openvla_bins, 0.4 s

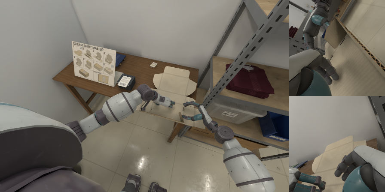R 284 101 789, -81 -2 58, 30 -88 38, 67, tips 21 15 153, 30 102 155, 5 102 154. L 146 60 866, 15 17 97, -97 -18 18, 71, tips 21 -12 153, 30 -104 154, 6 -103 154. Base. Camera 757, 0 -59 -80

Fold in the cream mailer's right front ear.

104 136 128 128 128 128 141 128 128 128 128 128 128 128 128 128 128 128 128 128 128 128 120 128 128 128 128 128 128 128 128 128 128 128 128
